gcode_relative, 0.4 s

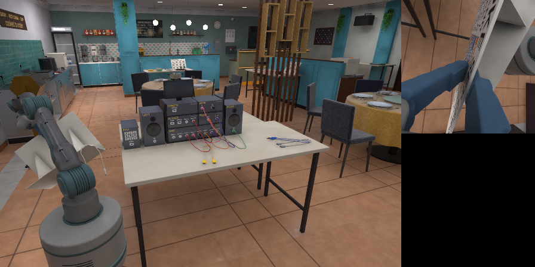R 525 268 967, -15 -54 -83, -99 4 15, 2. Base. Camera -991 -344 1511, 91 -19 -36, -21 -98 -1

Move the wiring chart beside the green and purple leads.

G91 G1 X-4.7 Y1.0 Z45.8 A0.0 B0.1 C0.2 S0.3
